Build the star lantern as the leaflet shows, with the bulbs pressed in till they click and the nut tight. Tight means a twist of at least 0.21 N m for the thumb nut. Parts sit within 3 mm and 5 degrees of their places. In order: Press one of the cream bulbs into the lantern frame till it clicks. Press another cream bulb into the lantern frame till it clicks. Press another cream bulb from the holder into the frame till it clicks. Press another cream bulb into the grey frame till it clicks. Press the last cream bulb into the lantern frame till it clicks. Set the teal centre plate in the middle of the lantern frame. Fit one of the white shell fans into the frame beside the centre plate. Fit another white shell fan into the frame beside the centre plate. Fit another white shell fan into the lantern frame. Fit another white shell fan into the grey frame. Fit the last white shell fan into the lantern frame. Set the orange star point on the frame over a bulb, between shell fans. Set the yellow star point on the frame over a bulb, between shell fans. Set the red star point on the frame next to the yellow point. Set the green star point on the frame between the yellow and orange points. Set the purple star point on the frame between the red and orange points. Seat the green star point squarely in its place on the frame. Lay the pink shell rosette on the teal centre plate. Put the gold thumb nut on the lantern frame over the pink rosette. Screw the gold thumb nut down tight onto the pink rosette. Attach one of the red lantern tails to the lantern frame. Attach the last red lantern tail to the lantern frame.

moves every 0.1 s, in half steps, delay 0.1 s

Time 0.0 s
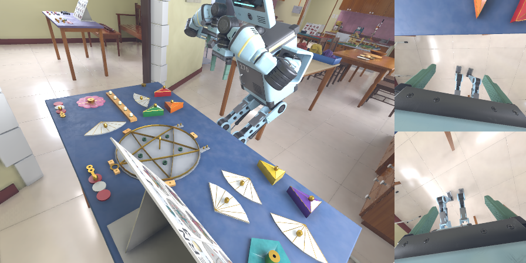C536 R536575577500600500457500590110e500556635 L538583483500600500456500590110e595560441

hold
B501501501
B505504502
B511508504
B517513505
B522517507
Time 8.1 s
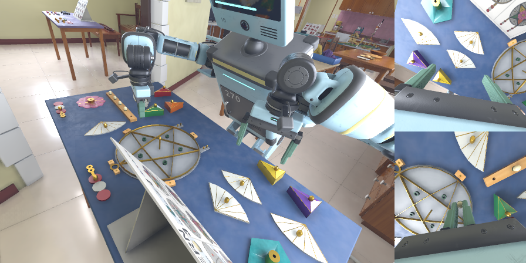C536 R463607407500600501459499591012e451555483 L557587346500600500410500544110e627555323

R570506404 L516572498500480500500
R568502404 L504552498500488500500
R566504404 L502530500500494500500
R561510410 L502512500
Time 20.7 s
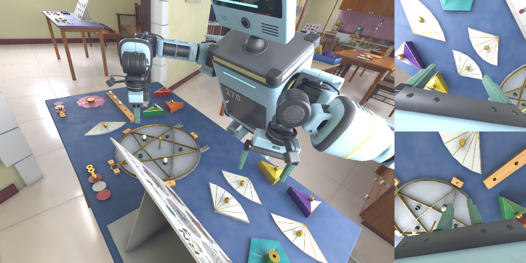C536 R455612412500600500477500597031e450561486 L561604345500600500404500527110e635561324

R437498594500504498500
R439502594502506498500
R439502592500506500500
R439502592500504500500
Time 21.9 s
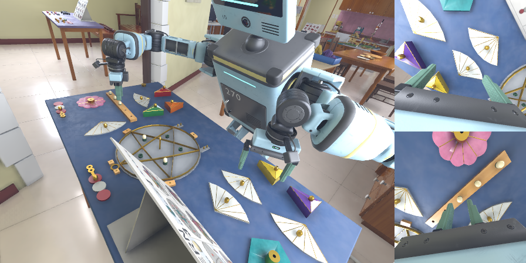C536 R426616456501600500484500599031e453564528 L561604345500600500404500527110e635560324

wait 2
R498510498
R496520498
R498526500
R500528500e500502502
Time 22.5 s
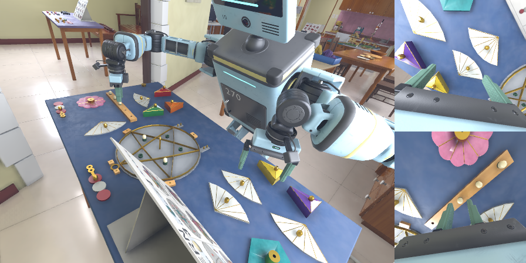C536 R425618455500600500484500599031e453565527 L561604345500600500404500527110e635560324

R500522500
R500510500
R498502500500500502500
R500502500
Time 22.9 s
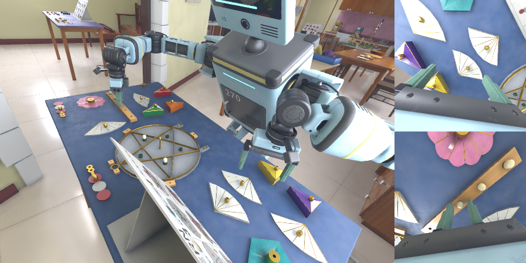C536 R425623455500600500484500599031e452566527 L562604345500600500404500527110e635561324

hold
hold
R500500500500500500468
hold
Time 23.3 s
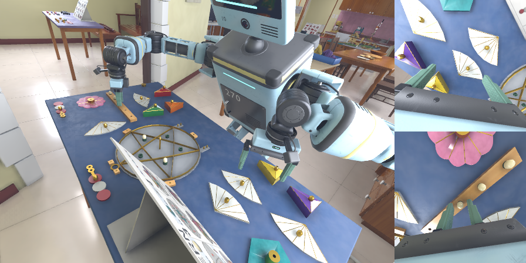C536 R425623455500600500484500599031e452566527 L561604345500600500404500527110e635561324

hold
hold
R500498500
R500482498
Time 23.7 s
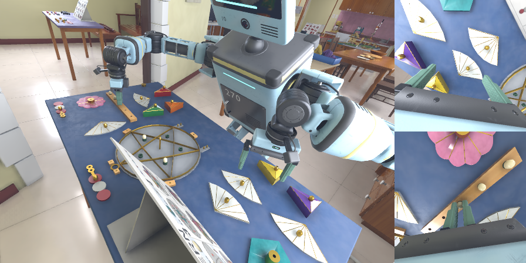C536 R425623455500600500484500599012e452566527 L561604345500600500404500527110e635561324

R507464495
R526454476
R550456459
R570472439
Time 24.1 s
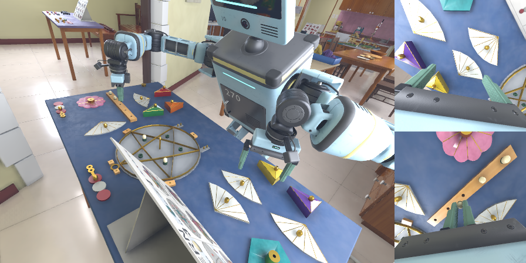C536 R429615452499600500484500599012e452564526 L561604345500600500404500527110e635561324

R581490428e487488445
R588498424
R586498426
R586500426
